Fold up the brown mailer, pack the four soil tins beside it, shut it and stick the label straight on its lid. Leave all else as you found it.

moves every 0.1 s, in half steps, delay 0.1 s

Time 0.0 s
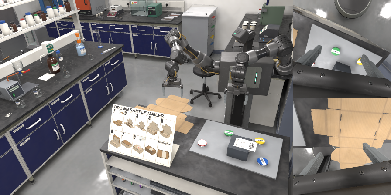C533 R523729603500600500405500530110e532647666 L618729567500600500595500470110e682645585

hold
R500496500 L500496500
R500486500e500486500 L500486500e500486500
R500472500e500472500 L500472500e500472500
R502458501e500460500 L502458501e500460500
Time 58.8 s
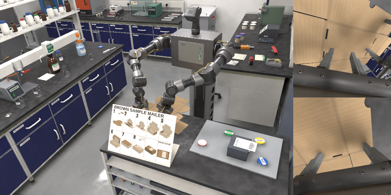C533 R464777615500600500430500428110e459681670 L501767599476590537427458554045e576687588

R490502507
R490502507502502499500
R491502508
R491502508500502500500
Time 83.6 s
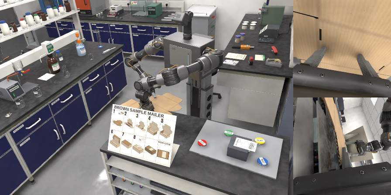C533 R492777674525500403500400500003e443730771 L480776615518597516432500574088e520681584

hold
R499500499500500500496
R499500499500500500497
hold
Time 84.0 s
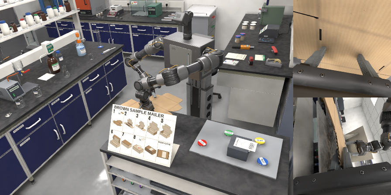C533 R492777674525500403500400500007e443730771 L480776615518597516432500574088e520681584

R500498500501500499500
R500494500504500496500
R499490499507500493500
R499484499510500490500e487480502
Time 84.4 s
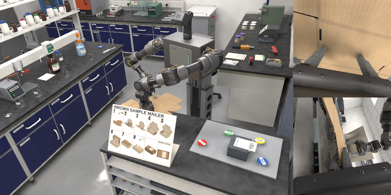C533 R492776674525500403499400499006e442730771 L480776615518597516432500574088e520681584

R499478499512500487500
R497474497516500482500
R496472496518500481500
R494468495518500481500
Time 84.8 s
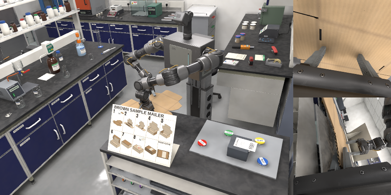C533 R492772674526507404489401490006e440725773 L480776615518597516432500574088e520681584

R494468495518500481500
R493470493518500481500
R491470492518500481500
R490470490518500481500
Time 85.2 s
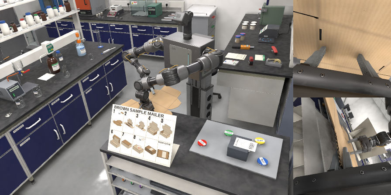C533 R490766673527516405476406478007e437717775 L480776615518597516432500573088e520681584

R490472490518500481500
R490472488518500481500
R490472488518500481500
R488474486516500480500 L501506501
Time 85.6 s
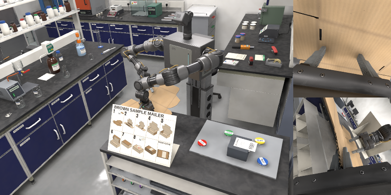C533 R489761671530524408463414466007e435710777 L480776615518597516432500573088e520681584

R485476486516500480500
R484476485518500481500
R482476484518500481500e484464491
R484478482518500481500
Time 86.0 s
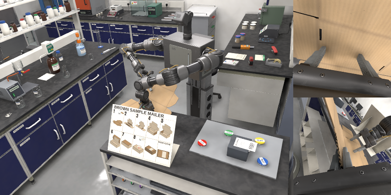C533 R486755669534531411451425455007e433703777 L480776615517597516432500573088e520681584

R484478482518500481500
R482480481518500481500
R482480481518500481500
R481482479518500481500
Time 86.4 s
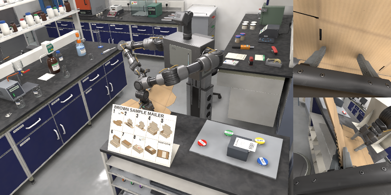C533 R483751666538537416442439446007e430697775 L480776615517597516432500573088e520681584

R479482478518500481500
R479484478518500481500
R479486478518500481500
R478488477516500480500
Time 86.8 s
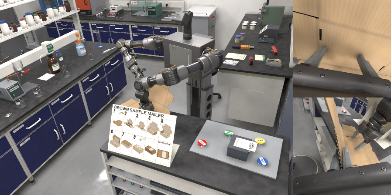C533 R479748662544542421434455440007e427692771 L480776615517597516432500573088e520681584

R478488477516500480500
R479490478518500481500
R479490478518500481500 L501506501
R477492478518500481500
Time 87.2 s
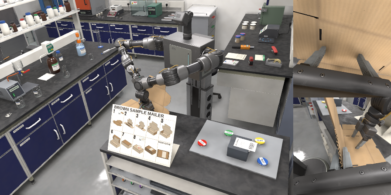C533 R475745658550545426429472435007e425689766 L480776615517597516432500573088e520681584

R475494477518500481500e486482465
R476496475518500481500 L503506500
R478498477518500481500 L503506500501502499500
R478500477518500481500
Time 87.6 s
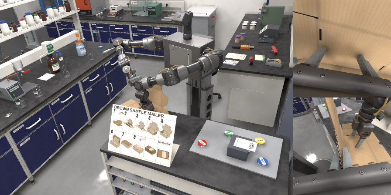C533 R470744654557547432427491433007e422686760 L480776615517597516432500573088e520682584

R476502475518500481500
R478504477518500481500
R479506478516500482500
R482506481514500485500
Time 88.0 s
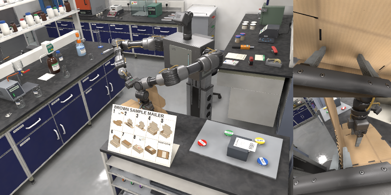C533 R465744650563547438427510432007e420685752 L480776615518597516432500573088e520682584

R487504485511500488500
R488504489508502491500
R493502493505502494500
R496502496
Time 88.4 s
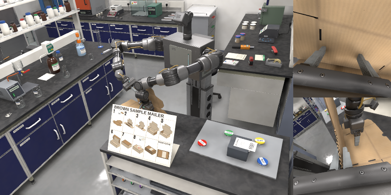C533 R462744647568546442428523434006e419686748 L480776615518597516432500573088e520682584

hold
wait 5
R500500500499500501509
R503500503497500503525
R506498505495500506500
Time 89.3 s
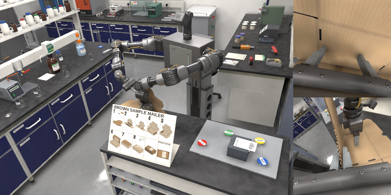C533 R462745647568545442428524434006e419686747 L480776615518597516432500573088e520682584

R509498508493500510534
R512496508490500510500
R512498508490500510522
R510498510490500510500
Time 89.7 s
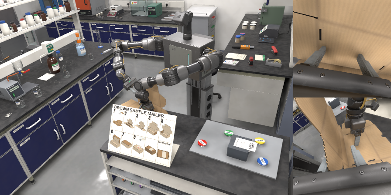C533 R464744648565546440427516433048e420686750 L480776615518597516432500573088e520682584

R510498510492500509518
R510500510492500509500
R512500508492500509500
R507500504495500506500
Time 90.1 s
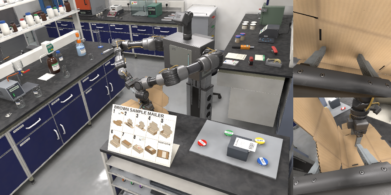C533 R466744650562547437426507433080e421686754 L480776615518597516432500573088e520682584

hold
hold
L503508500
hold
L503506500
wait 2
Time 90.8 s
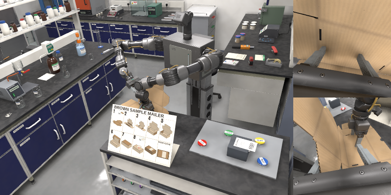C533 R467744651561547436426503433080e421686755 L480776615518597516432500573088e520682584

hold
hold
R499500499
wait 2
R501498499500498503500
R503498500497498506500
R507498504493498507500e500492503
R509498508492500509500e503494511
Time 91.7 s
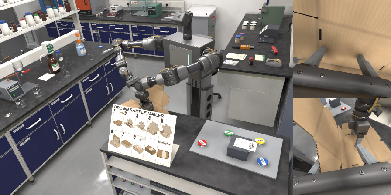C533 R467744651560548436427501432080e421686755 L480776615518597516432500573088e520682584

R513500512490500510500
R516502515488500513500
R516504515488500513500 L503508500
R515502514488500513500
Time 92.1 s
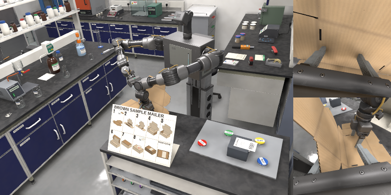C533 R470744653557547433427491432080e422686758 L480776615518597516432500574088e520681585

R513502512489500512500
R512504511490500510500
R509504508493500507500
R507502504495500506500 L503506500
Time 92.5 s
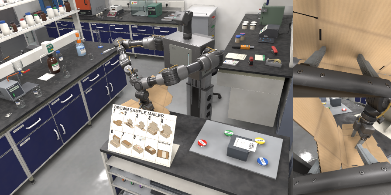C533 R473744656553546429428479433080e423687763 L480776615518597516432500574088e520681585

hold
hold
R499500499
hold
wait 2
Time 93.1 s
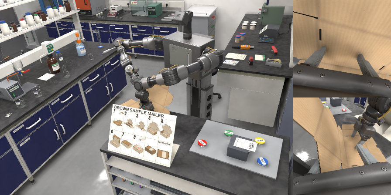C533 R473744657551546428429476434080e424688764 L480776615518597516432500574088e520681585

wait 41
R501502501499500501500
R504502504496500504500
R507502507493500507500
R510504510492500509500
R513506512489500512500
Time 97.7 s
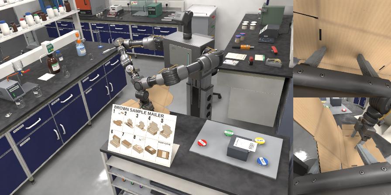C533 R474745658550546426430472435080e424688765 L480776615518597516432500574088e520681585

R515508514486500515500
R516508515485500516500
R516510515486500515500
R516512515486500515500
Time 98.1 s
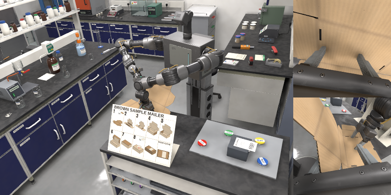C533 R477746660545543422433459438080e426691769 L480776615518597516432500574088e520681585

R515512514486500515500
R513512512486500515500
R513512512486500515500
R513514512488500513500
